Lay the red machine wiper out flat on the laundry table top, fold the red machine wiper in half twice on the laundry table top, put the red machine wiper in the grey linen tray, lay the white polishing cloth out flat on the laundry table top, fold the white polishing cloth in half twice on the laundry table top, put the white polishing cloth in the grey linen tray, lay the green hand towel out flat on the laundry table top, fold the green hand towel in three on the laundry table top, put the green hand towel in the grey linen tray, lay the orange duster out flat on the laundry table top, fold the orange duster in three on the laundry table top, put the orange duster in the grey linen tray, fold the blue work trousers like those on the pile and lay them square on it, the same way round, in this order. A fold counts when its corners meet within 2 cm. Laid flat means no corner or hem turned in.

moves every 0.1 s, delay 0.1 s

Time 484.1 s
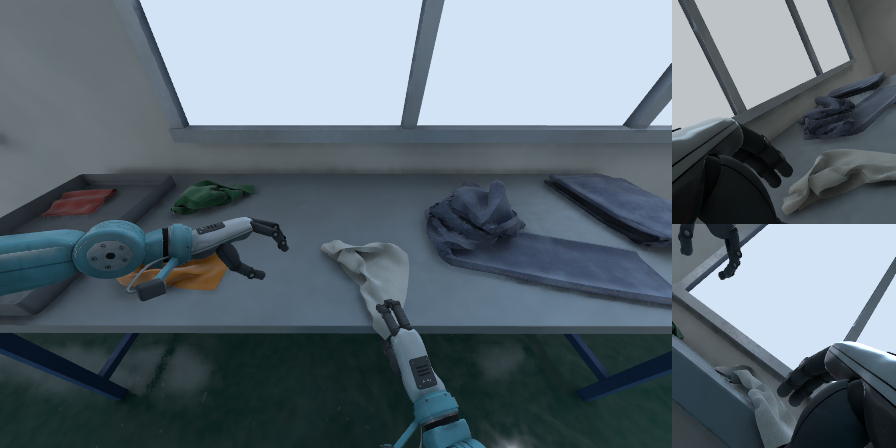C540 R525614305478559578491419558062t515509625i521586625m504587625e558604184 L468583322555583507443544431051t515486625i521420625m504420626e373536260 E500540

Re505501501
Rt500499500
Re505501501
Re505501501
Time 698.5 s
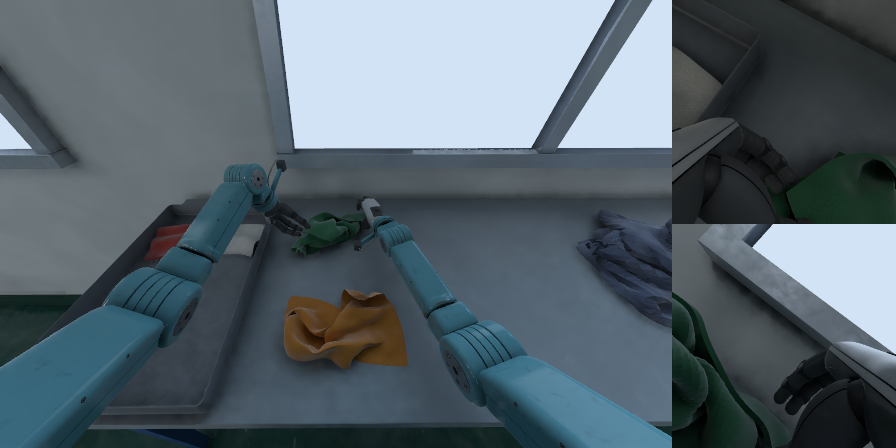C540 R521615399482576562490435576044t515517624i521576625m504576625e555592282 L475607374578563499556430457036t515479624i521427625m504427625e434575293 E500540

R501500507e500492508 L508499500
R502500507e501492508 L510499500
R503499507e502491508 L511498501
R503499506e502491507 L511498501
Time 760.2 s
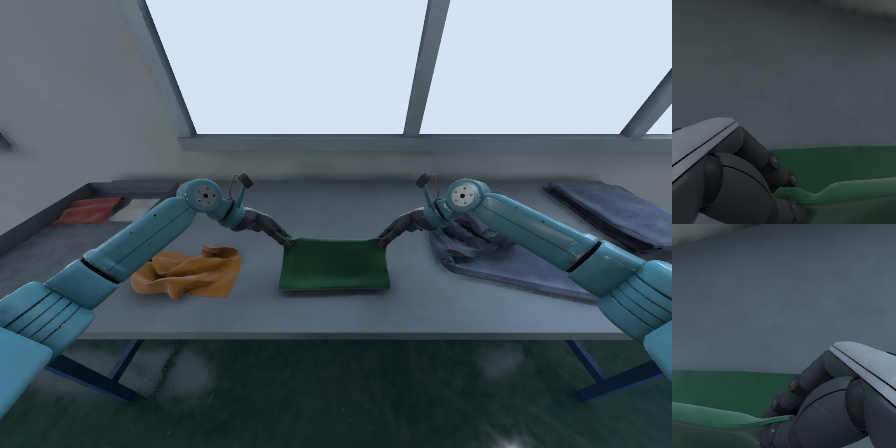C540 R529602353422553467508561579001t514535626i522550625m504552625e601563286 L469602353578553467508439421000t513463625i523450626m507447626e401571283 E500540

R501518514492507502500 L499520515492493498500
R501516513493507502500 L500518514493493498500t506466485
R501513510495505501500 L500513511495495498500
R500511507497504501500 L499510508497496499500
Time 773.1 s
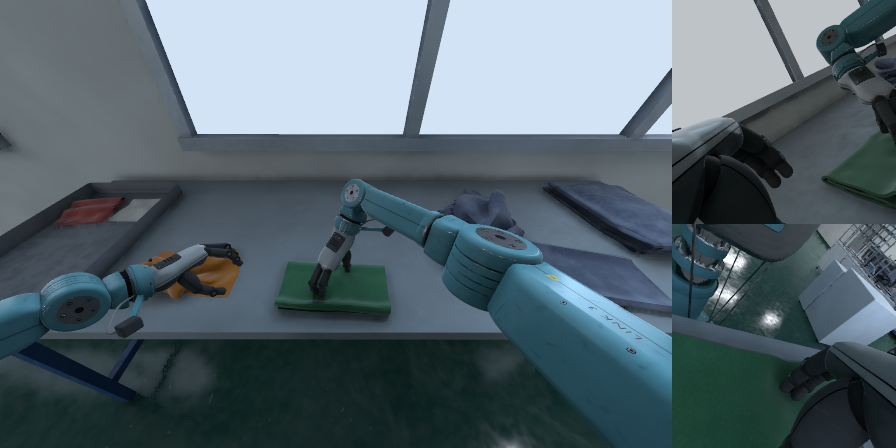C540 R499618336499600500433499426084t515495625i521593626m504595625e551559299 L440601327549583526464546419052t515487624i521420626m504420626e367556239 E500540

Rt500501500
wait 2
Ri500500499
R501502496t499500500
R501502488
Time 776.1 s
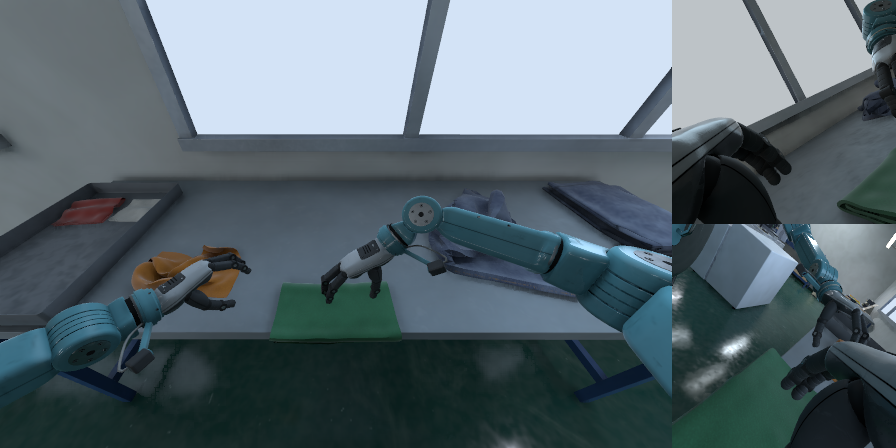C540 R509606318486598488402484487085t515497624i521597625m504597625e596561290 L446603321554576537468559426059t515490624i521416626m504417625e369566231 E500540

R510495498496518504500e523496487 L507502494503500498500i500499500m500498500
R510495498495517504500e522495486 L506502494504500498500
R510497497497516505500t500501500m500499500 L507502493504500498500t500502500i500498500
R509499494500515507500 L507502491504500499500m500499500
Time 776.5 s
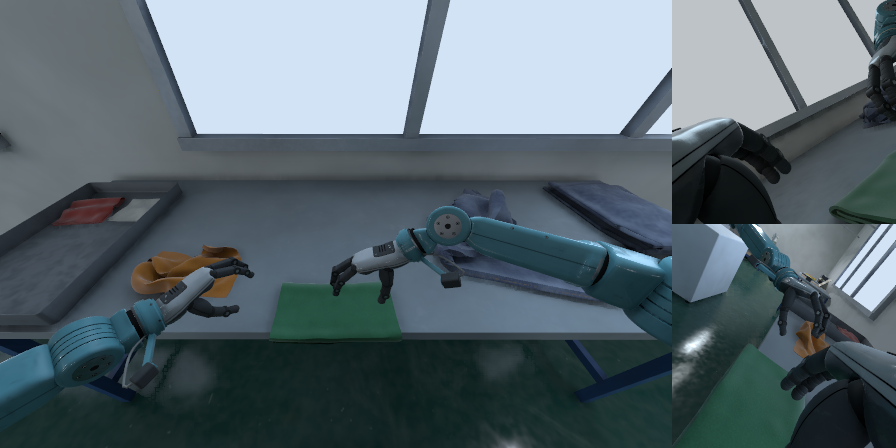C540 R513603317477596486403479513084t515497624i521596625m504597625e605559284 L449604318556572541469564429061t515491624i521415626m504415625e371572227 E500540

R509501492502514510500t500502500i500497500 L508503490504499499500i500498500m500498500
R509502492502513511500t500501500i500499500 L508503490504499499500
R509502492503512510500m500499500 L508504490504499499500t500502500
R508502491503513510500 L508504490503499499500i500499500
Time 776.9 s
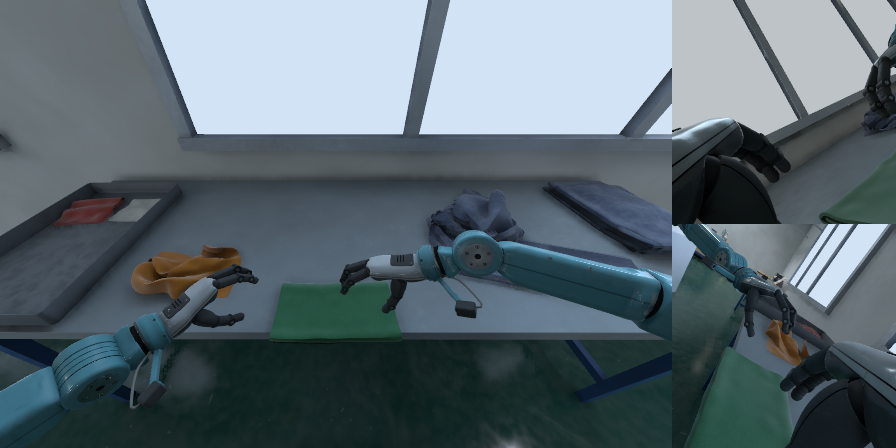C540 R516604314462592495412465532081t515499625i521595625m504596625e615561274 L452605314556569546471568433065t515493624i521413626m504413625e374578221 E500540

R508502491503513511500 L508503490503498499500m500499500
R508502491503513511500i500499500 L508503490504498499500i500499500
R509502492503513510500m500499500 L508504490504499499500t500502500i500498500m500498500
R507502491502512510500 L508504490504499499500
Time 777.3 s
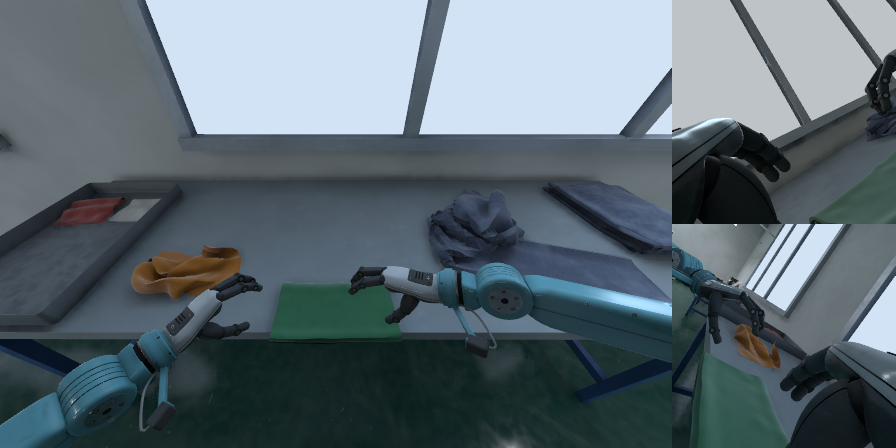C540 R519604311447585510428450547080t515499625i521594625m504595625e624562261 L456606310556565551474573437068t515495624i521412626m504412625e380585213 E500540

R506502490502512511500t500501500 L508503490504499499500i500498500m500498500
R506501490502511510500 L508502491504499499500
R507501492503511509500i500499500e500531461 L508502491503499499500t500501500i500499500
R506503492503512509500m500499500e495533458 L507502492503499499500m500499500
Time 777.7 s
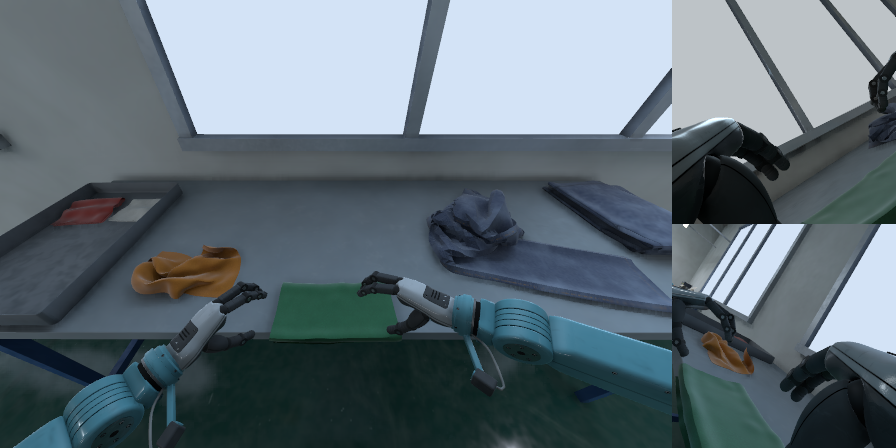C540 R521604308439577520442440555079t515500625i521594625m504594625e625570250 L459607306556562555475576440071t515496624i521410626m504410625e383588209 E500540

R506504491503512509500i500500501e489536452 L507503491503499498500t500503500i500498500m500498500
R505506489505512507500e483537447 L509504491504498499500
R504510488508512504500t500499500i500501500m500501500 L511507490504497500500t500503500i500497500m500497500
R503511487509512503500 L512507490504497500500m500498500
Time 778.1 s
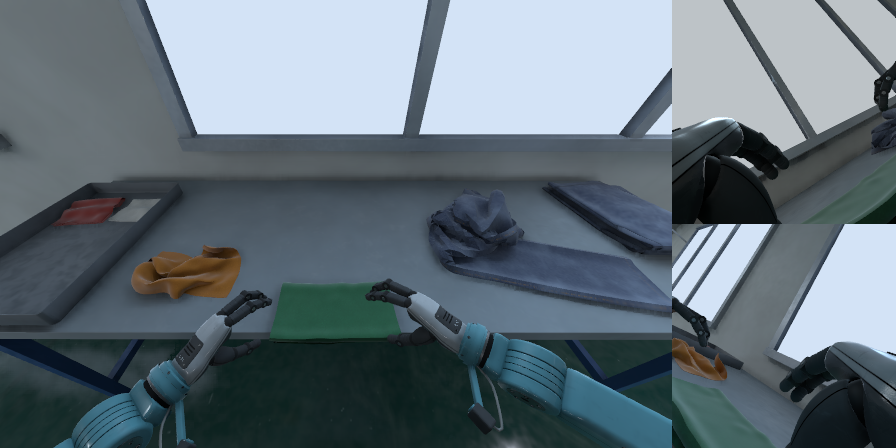C540 R524606304436567538461429559079t515500625i521594626m504594625e619588226 L463609302555557560478580444076t515499625i521408626m504408625e390592202 E500540

R503511486509512503500t500498500m500502500 L512507489503497499500t500502500i500498500m500498500
R502511486509512503500i500501500 L511507489503497499500
R502512486509512503500i500501500 L511506489504497500500t501502500i500498500m500497500
R502512486509512503500i500501500 L511507490504497500500m500498500
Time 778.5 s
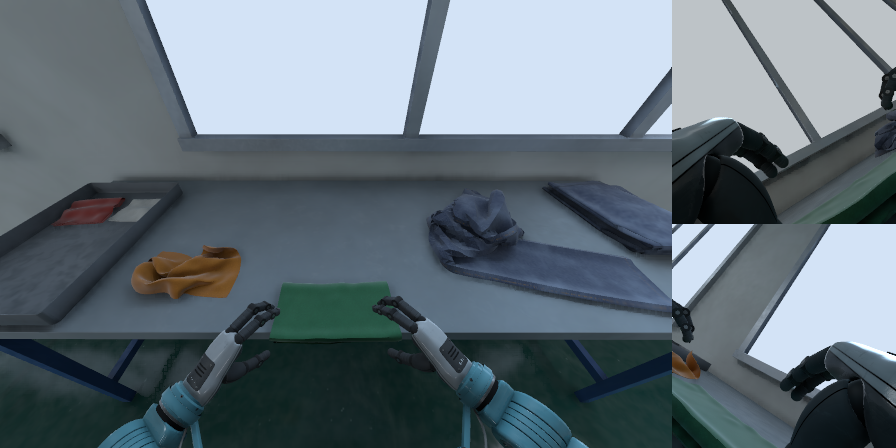C540 R525609299440559554473421555082t515498624i521595625m504595625e609596209 L467611298553554565481582447080t515501624i521406626m504406625e396595197 E500540

R502512488509511503500 L510508491503497500500
R500515493506508502500 L507513495503498499500t500501500e514506493
R498519499504505501500 L503517501503499499500e509507501
R497521502502504500500 L502520504502499499500e506507506
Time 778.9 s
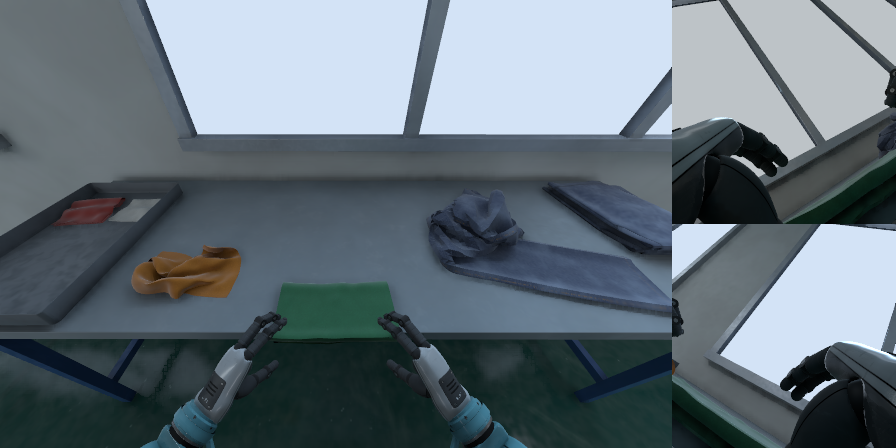C540 R525616296447549569483414549082t515498625i521596625m504595625e592600192 L470616296551550570484586451083t515502624i521405626m504404625e403598193 E500540

R498519503502503500500 L502519504502499500500
R499512502 L502512502501499500500
hold
hold
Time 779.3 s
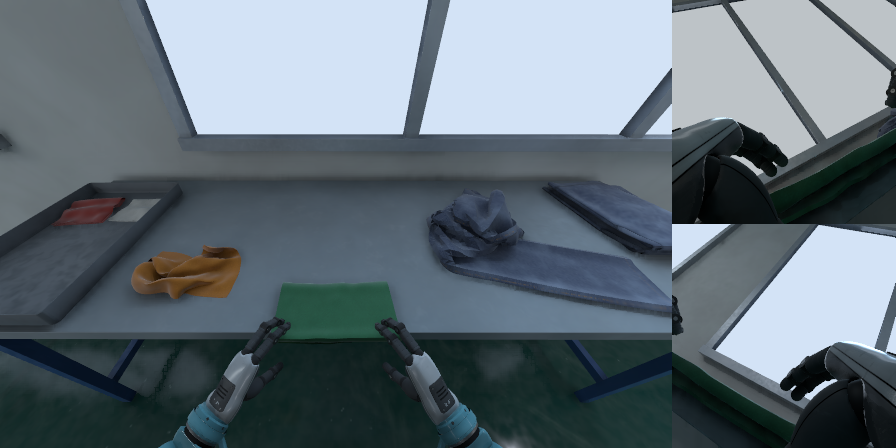C540 R525621297449548571485413547082t515498625i521596625m504595625e588602192 L471622297550548572485587452083t515503624i521405626m504404625e405600195 E500540

L499500500
hold
hold
R501498506t500501500 L501499506i500499500
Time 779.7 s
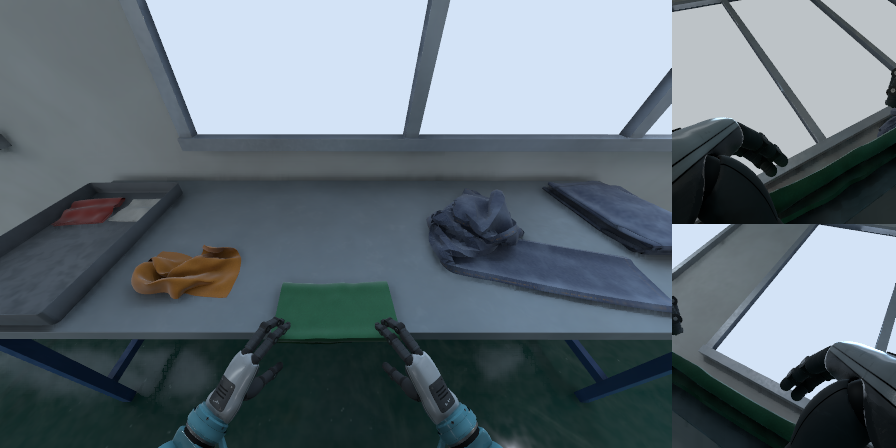C540 R525621297449548571485413548082t515498625i521596625m504595625e589602192 L471622297550549571485586452083t515503624i521405626m504404625e405600195 E500540

R502497512t501500500 L501497512t500499500i500501500m500501500
R503497515500501500500t500504501i500497501m500498500 L501497514t500496501
R503498515t500502500i500498500m500497500 L501497513t500498500i500501500m500502500
R502498513t500502500m500499500 L500498512t500498500m500501500
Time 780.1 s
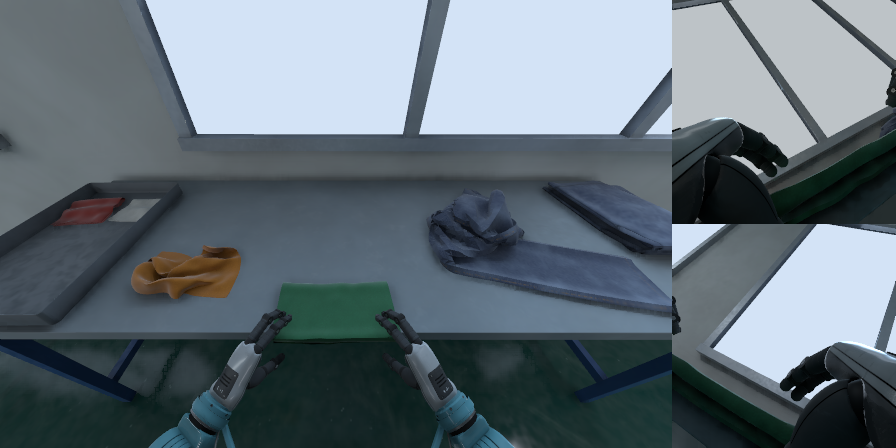C540 R526620302449548571485413548079t515500625i521594626m504594625e589603195 L471621302550549571485586452080t515501625i521405626m504405625e405602197 E500540

R501500511500500499500t500508500i500496500m500498500 L500500511t500491501i500505501m500503500
R501501510t500502500i500498500m500496500 L500501510t500498500i500503500m500504500
R501500510t500502500m500498500 L500500509t500495499i500505499m500505500
R501497505t500510500i500492500m500495500 L499497505t500496499i500507499m500505500
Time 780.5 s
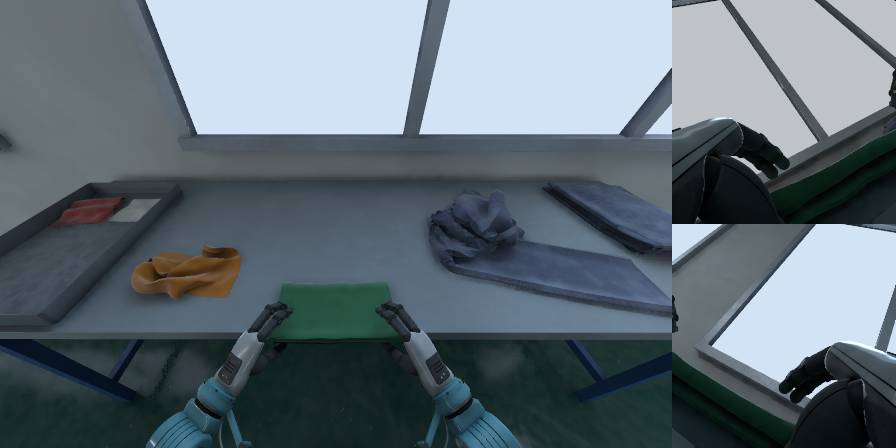C540 R526620307450548572484413548071t515504625i521591626m504591625e589606201 L471620307550549571485586452071t515495625i521410626m504410625e406604202 E500540

R500495500t500502500i500497500 L499494500t500497500i500504500m500507500
R501493497t500506500i500493500m500491500 L499492497t500496500i500505500m500505500
R501492497i500495500 L499492497t500493500i500508500m500507500
R501492499t500508500i500490500m500490500 L499492498t500490500i500510500
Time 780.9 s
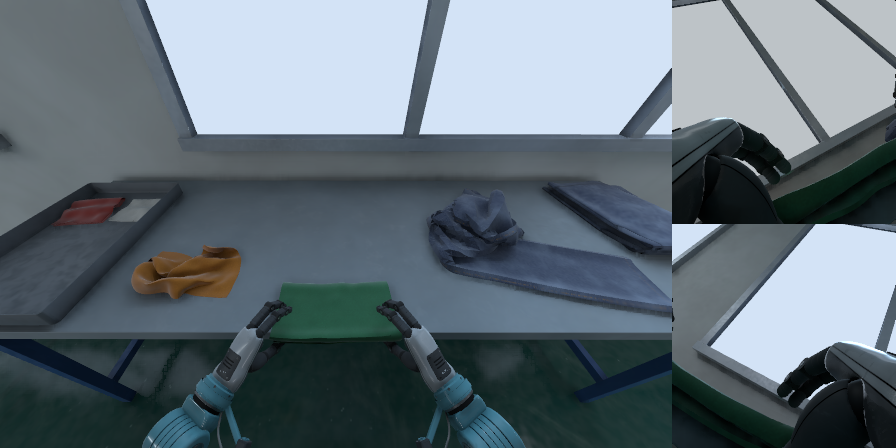C540 R527618307450549571484414548057t515511625i521583626m504583625e590605200 L471618306550549571485586452057t516490625i521418625m504417625e406603201 E500540

R501492501t500509500i500490500m500495500 L499492500t500490500i500505500m500505500
R501494504i500495500m500495500 L500494502t500497500i500505500m500505500
R500495506t499503500i500493500m500495500 L500496504t500497500i500505500m500505500
R500497507t499505499m500495500 L500498506t499496500i500505500m500505500
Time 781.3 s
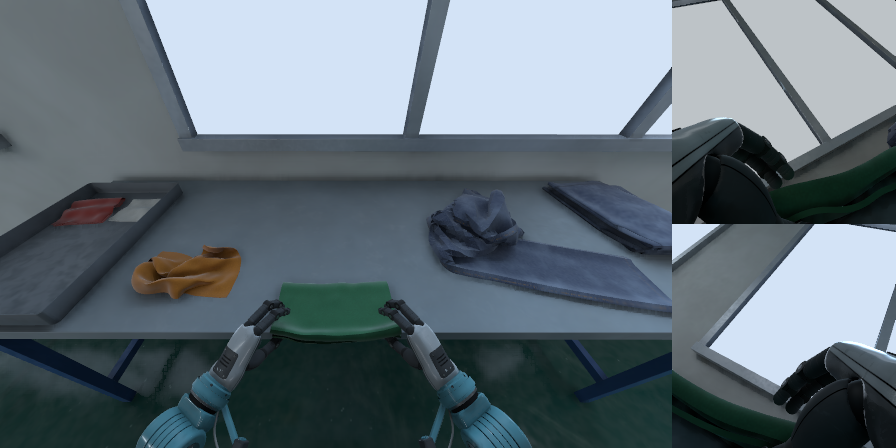C540 R527615307450549571484414548047t517514625i521575626m504576625e591605200 L471615307550549571485586452045t516483625i521425626m504423625e405603201 E500540

R500500507t498509499i500493500m500493500 L499501506t499492500i500505500m500507500
R500502506t498513499i500493500 L499503505501500500500t499487499i500506500m500507500
R500504505i500493499m500493499 L499504504t498486499i500508500m500507500
R500505505t497514499i500493499m500495500 L500505504t497485499m500510500
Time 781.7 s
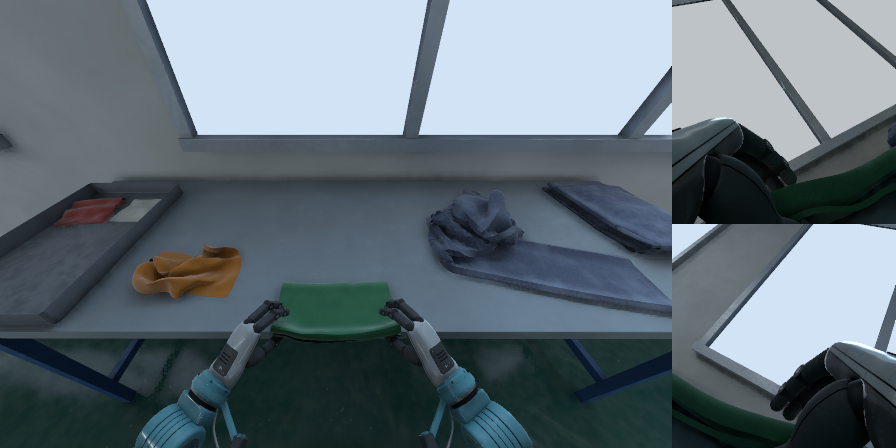C540 R527615308450550571484414549038t518513625i521565626m504568625e591605202 L470616307550549571484586451034t518482625i521433626m504432626e405603202 E500540

R500505504t497508499i500494500m500495500 L500505504t497492499i500506500m500505500
R500505504t497508499m500496500 L500504505t497491499i500506500m500506500
R500505504t497508499i500495500m500495500 L500504505t497491499i500506500m500506500
R500505505i500494500m500495500 L500504505i500506500
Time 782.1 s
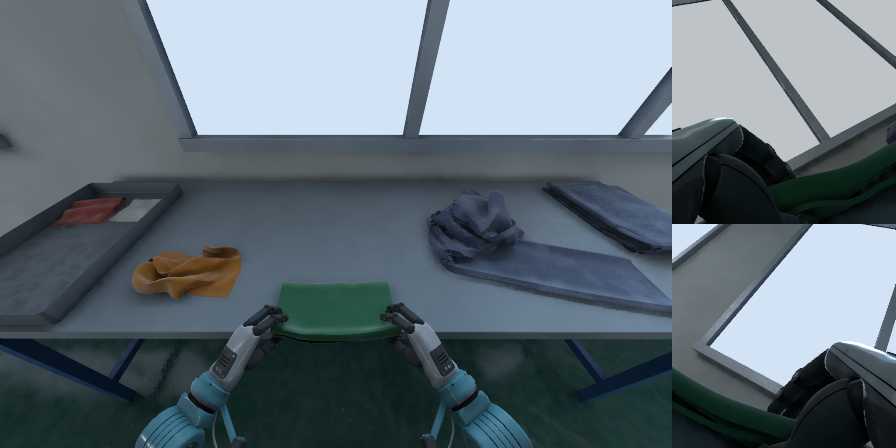C540 R528616308450549571484414549029t519517625i521559626m504562625e591605201 L470617307550549571484586451024t518478625i521440626m504439626e405603202 E500540

R500504505t496507500i500494500m500495500 Lt497491499i500506500m500506500
Rt496507500i500494500m500495500 Lt496490499i500506500m500506500
Rt496508500i500493499m500495500 Li500507499m500506499
Rt496509499i500493498m500495500 Lt496489499i500507499m500506500
